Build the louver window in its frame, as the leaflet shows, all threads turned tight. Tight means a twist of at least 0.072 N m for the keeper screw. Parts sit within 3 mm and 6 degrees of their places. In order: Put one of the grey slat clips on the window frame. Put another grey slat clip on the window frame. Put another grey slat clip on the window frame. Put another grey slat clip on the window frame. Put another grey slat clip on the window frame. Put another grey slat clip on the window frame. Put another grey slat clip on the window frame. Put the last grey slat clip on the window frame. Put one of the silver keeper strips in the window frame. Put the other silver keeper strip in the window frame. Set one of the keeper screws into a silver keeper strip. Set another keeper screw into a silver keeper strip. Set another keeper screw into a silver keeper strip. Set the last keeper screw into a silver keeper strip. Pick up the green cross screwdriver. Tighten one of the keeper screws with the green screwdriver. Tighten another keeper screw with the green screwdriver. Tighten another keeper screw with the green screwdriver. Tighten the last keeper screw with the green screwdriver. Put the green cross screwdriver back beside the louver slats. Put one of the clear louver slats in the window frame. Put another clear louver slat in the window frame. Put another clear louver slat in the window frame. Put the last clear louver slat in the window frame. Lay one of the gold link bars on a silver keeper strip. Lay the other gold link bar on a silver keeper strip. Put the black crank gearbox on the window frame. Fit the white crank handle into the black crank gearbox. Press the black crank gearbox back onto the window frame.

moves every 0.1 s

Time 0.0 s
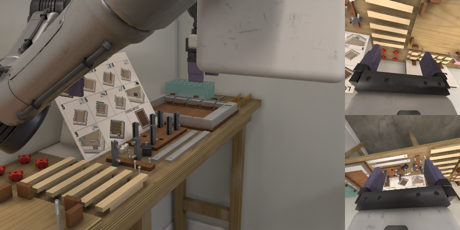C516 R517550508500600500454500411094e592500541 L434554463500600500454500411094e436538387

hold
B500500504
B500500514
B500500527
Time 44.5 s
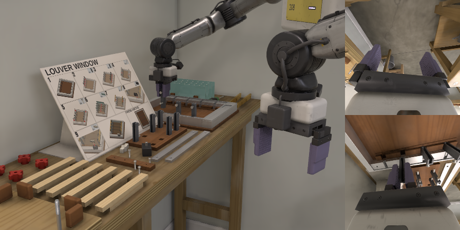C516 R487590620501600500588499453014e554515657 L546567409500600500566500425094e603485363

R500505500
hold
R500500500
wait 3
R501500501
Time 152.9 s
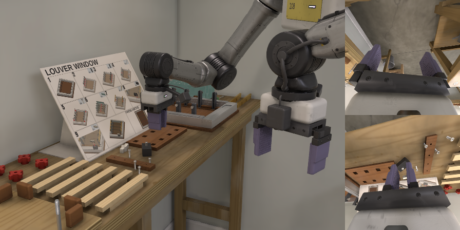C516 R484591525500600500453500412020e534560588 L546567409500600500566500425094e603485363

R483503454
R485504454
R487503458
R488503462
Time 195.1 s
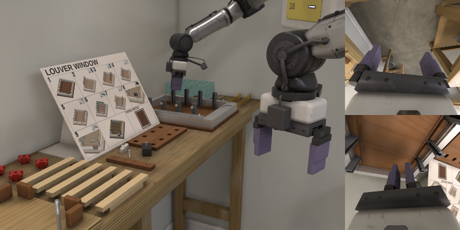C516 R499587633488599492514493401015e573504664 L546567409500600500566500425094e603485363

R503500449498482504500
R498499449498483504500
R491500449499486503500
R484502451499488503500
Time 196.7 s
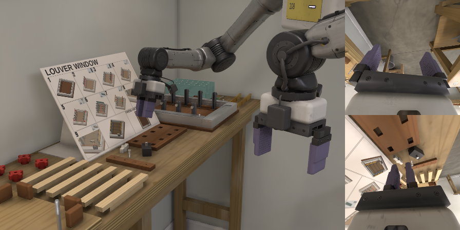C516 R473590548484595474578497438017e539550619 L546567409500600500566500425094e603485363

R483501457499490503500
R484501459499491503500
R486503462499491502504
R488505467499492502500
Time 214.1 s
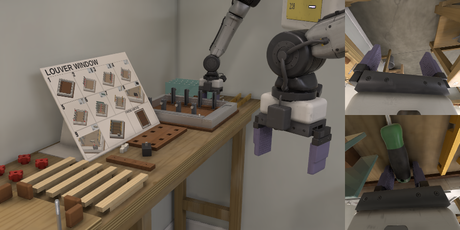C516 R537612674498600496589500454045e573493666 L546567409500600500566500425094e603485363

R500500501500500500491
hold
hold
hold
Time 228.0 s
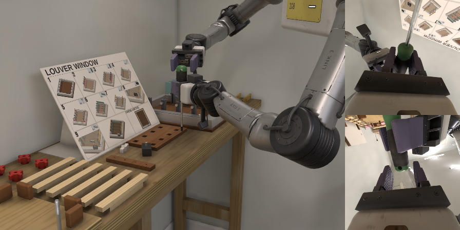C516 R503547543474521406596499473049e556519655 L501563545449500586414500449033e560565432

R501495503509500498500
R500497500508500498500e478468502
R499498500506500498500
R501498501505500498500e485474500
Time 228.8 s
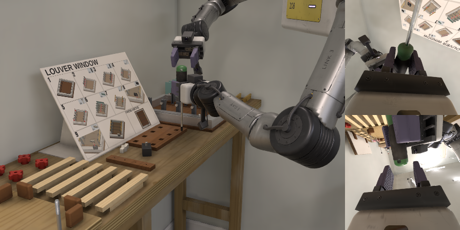C516 R504545544475539411596499473049e545501656 L501563545449500586414500449033e560564432

R499497499516502495500
R500497500518502495500
R500495500518502495500
R500496500517502494500e480493491
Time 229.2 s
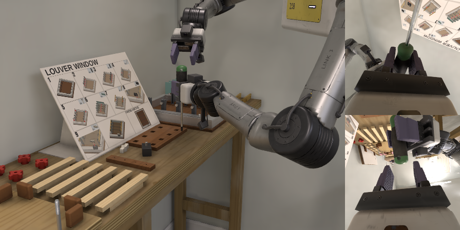C516 R504544544477563426595499470049e541501654 L501563545449500586414500449033e559564431

R500496499517501494500
R500496499517502494500
R500496500517504494500
R500498500515506493500
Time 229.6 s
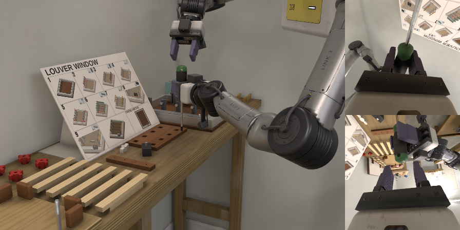C516 R504542544481581445594499466049e531499649 L501563545449500586414500449033e559565431

R499500499514508493500
R499501498513510493500
R499501498512511493500
R500502498512511492500
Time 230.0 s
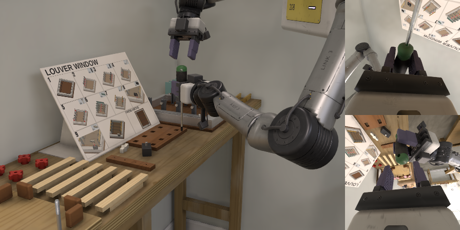C516 R503542543483592464588497452049e522498641 L501563545449500586414500449033e559565431

R500501498512511492500
R499501498513511493500
R499501498512511493500
R499501498511512493500
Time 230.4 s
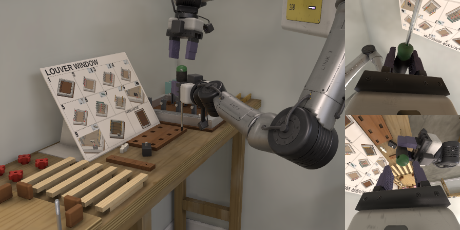C516 R503543543490598483578498438049e513497632 L501563545449500586414500449033e559565431

R500500499509513494500
R500501499505515495500
R500502500502516497500
R499502500501516498500
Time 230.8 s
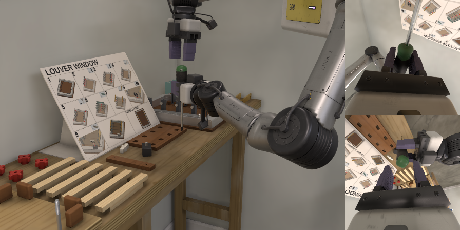C516 R503543542495600493565498424049e509497627 L501563545449500586414500449033e559565431

R499501499500516499500
R500502499500516499500
R500502500500516499500
R500502500500516498500
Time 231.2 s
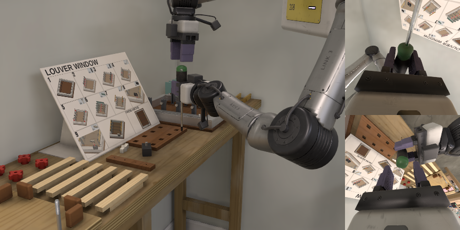C516 R503544542495600495546498411049e509498626 L501563545449500586414500449033e559565431

R500501500501516498500
R500502501501516498500e499499498
R500502501501515498500
R500501501501513498500
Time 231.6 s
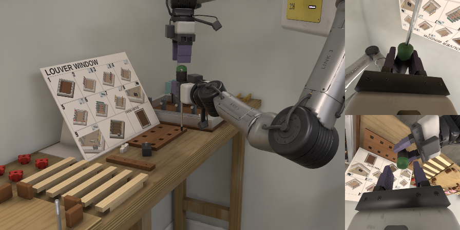C516 R503545542497600497520498402049e509498625 L501563545449500586414500449033e559564431

R501501500501511499500
R501501500501510499500
R500501500501508499500
R500500500501507499500
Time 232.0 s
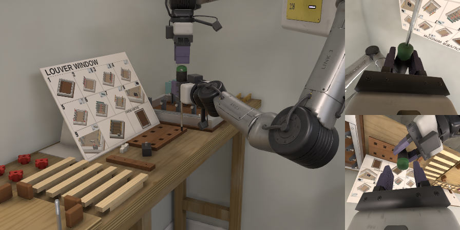C516 R503545542499600499505499400049e508499624 L501563545449500586414500449033e559564431

R500500500500505499500
R500501500500504499500
hold
R500500500500501500500
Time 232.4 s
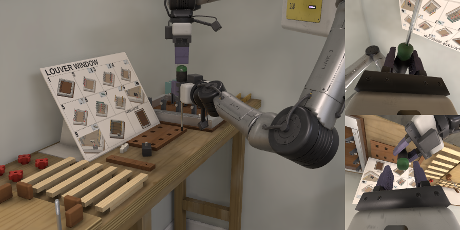C516 R503545542500600500499500400049e508500624 L501563545449500586414500449033e559564431

hold
R500500500
hold
R500501500
R500503500
R500506500
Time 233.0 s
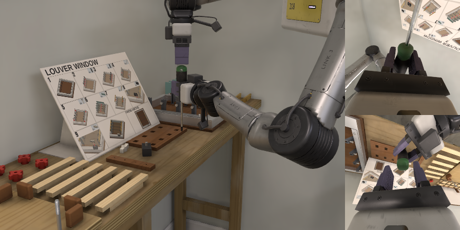C516 R503546542500600499499499400049e508500624 L501563545449500586414500449033e559564431

R500510500500500499500
R500513500
R500514500
R500514500
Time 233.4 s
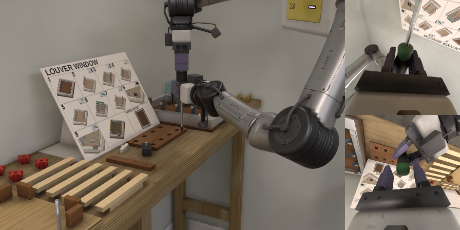C516 R503551542501600500499500400049e509503624 L501563545449500586414500449033e559564431

R501513500
R501511500
R500508500
R499505500500500499500
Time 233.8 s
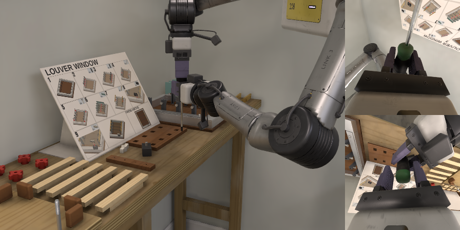C516 R503556542501600499499499400049e509505624 L501563545449500586414500449033e559564431

hold
hold
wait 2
R500500499
hold
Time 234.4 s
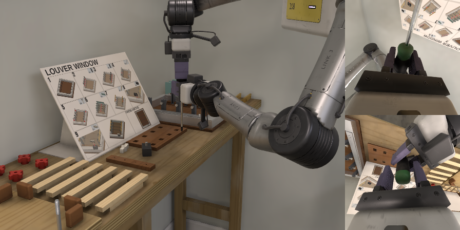C516 R503556542502600499499499400049e509506624 L501563545449500586414500449033e559564431

hold
R500500500500500501460
R500500500500500501460
R500500500500500500460
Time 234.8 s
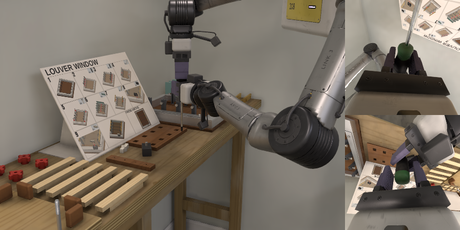C516 R503556542501600499499499400049e509506624 L501563545449500586414500449033e559564431

hold
R500500500500500500460
R500500500500500500467
hold
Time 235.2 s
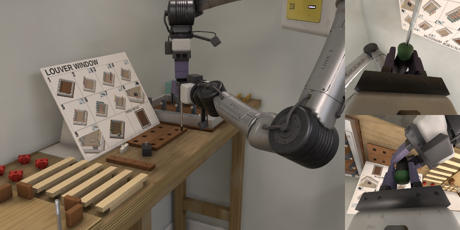C516 R503556542501600499499499400029e509506624 L501563545449500586414500449033e559564431

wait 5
L500500500500500500519
hold
hold
hold
hold
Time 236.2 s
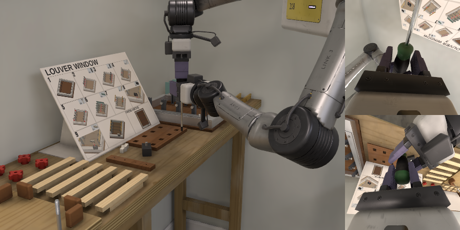C516 R503556542501600499499499400029e509506624 L501563545449500586414500449045e559564431

hold
hold
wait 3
L504500494
L508500487
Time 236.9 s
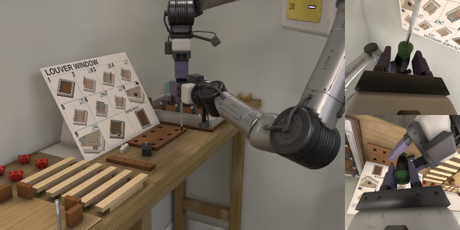C516 R503556542501600499499499400029e509506624 L502563544449500586414500449052e560564431

L513500477
L515499470500500499500
L512500464497497495500
L506502462495493492500
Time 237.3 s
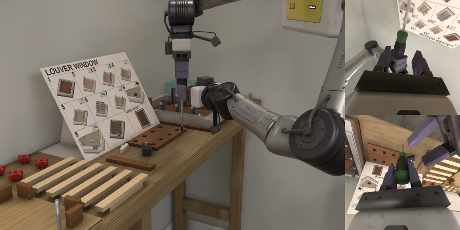C516 R503556542501600499499499400029e509506624 L507563530446505584416502446052e565562419

L500505464493491490500
R501499501 L498507467492490489500
R502497504 L495505468491490488500
R503494507 L495504469491490488500e491479477
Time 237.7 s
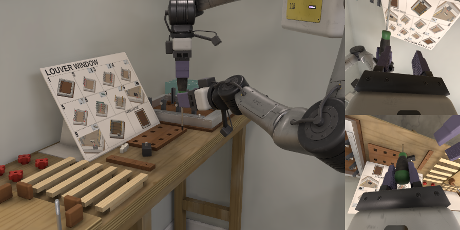C516 R503556543501600499499499400029e510506624 L507566518438522576424508436052e565555407

R505491513 L495504469491489488500
R508489518 L496505469492489488500
R511492526 L497505468492490488500
R512495531 L496506467491490488500e494481483
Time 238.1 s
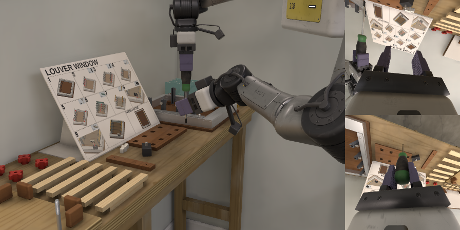C516 R507552552501600499499499400029e514503632 L505568502433544560438512422052e563547398

R511497536 L496506467491490488500
R511499538 L496506467492489488500
R511500538 L496505466492489488500
R511500538e535486531 L497504467491490488500
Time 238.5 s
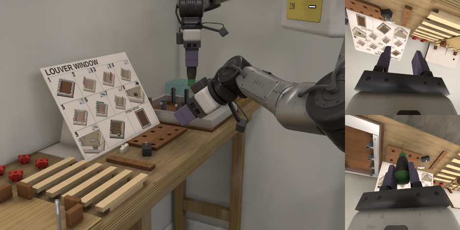C516 R512551568501600499499499400029e528499646 L503570487435563543454511412052e562540392

R511499536 L498504467491490488500e495483488
R512499535 L499505467491489488500
R511499532 L500504467491489488500
R510500531501500501500 L500505468492490488500
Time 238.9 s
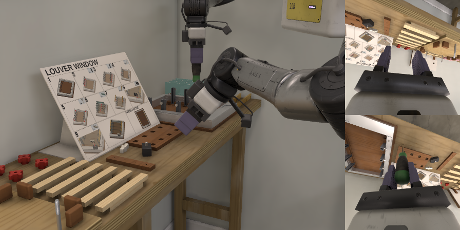C516 R517551582501600499499499400029e544493657 L503572473442578524470507405052e561533387

R508500527 L502503468493489488500
R508501524 L505502466494488488500
R506504520 L510500466496487488500
R504507516 L515499465498486489500e513483484
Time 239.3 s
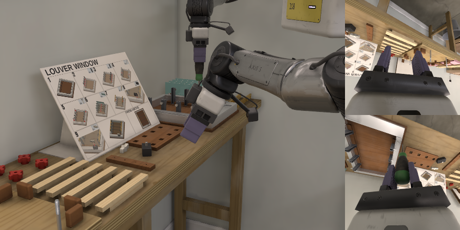C516 R519552592500600500499500400029e556490663 L507573459454588509488504401052e563528383

R503509512 L520499467500486491500
R503509509 L522498468502485492500
R502507507 L524497469503485491500
R501505506 L525496469503485491500
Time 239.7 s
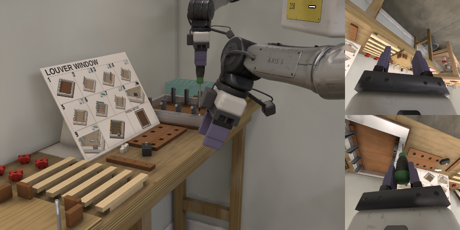C516 R520556596500600500499500400029e560489664 L516571445465594503511507401052e572520375

L525496469503485492500
L526497469502485492500
L525497468502485491500
L525496468502485491500
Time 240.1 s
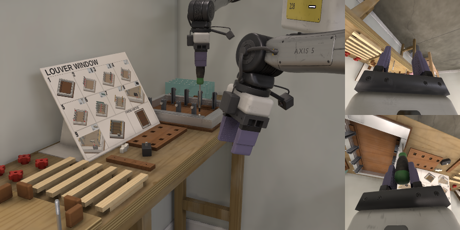C516 R521556597500600500499500400029e561489664 L527570432476597499533508406052e584510368

L525496469502485491500
L525496470502486491500
L525497470502486491500
L525497472502486491500
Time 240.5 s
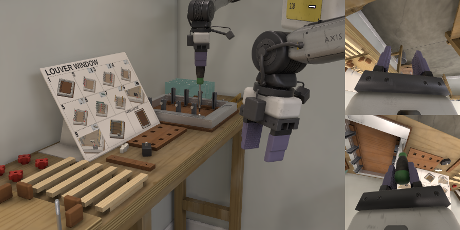C516 R521556596500600500499500400029e561489664 L538568419489599499554505416052e595496364

L522496475502487492500
L518497478501490493500
L513498483500493495500
L509498489500495496500
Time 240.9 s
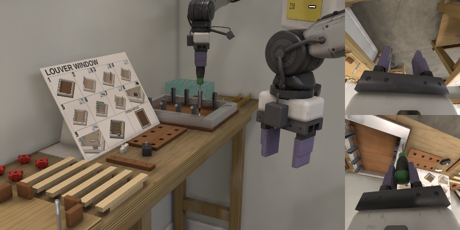C516 R521556596500600500499500400029e561489664 L545567411498600499564501423052e602486363

L505499495
hold
L500500500
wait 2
R500501500
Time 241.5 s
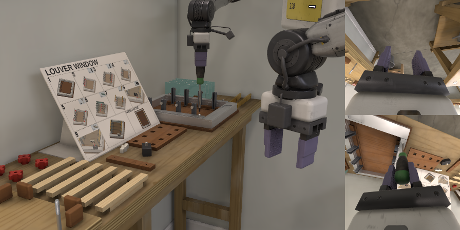C516 R521556596500600500499500400029e561489664 L546567410500600499566500425052e603485363

R500502501
R500501501
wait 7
R500499500
hold
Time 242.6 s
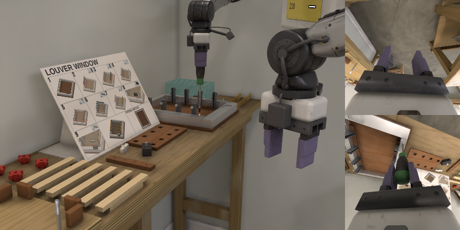C516 R521556597500600500499500400029e561489664 L546567410500600499566500425052e603485363

R500498500
hold
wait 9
R500500500
R500501500
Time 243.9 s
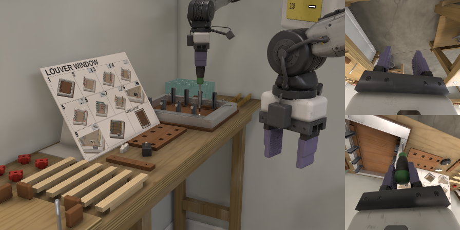C516 R521556597500600500499500400029e561489664 L546567410500600499566500425052e603485363

hold
R500501500
R500501500
R500502500
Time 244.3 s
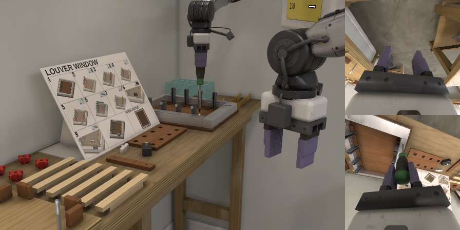C516 R521557597500600500499500400029e561489664 L546567410500600499566500425052e603485363

hold
R500501500
R500501500
hold
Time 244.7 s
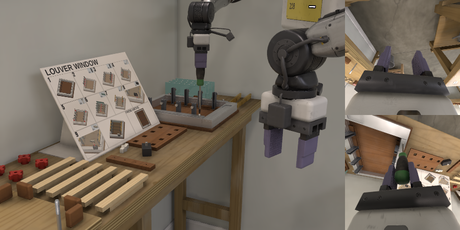C516 R521557597500600500499500400029e561489664 L546567410500600499566500425052e603485363

R499501500
R499501500
R500502500
hold
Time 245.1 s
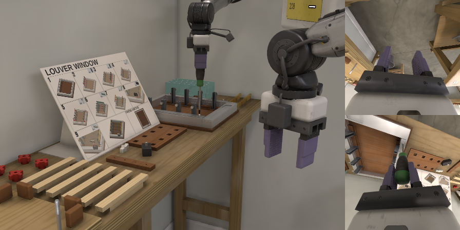C516 R520558597500600500499500400029e561489664 L546567410500600499566500425052e603485363

R500501500
R500501500
hold
R500501500
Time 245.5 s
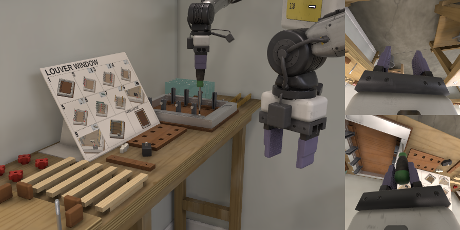C516 R521559597500600500499500400029e561489664 L546567410500600499566500425052e603485363

R500501500
R500502500
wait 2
R500501499
hold
R500500500
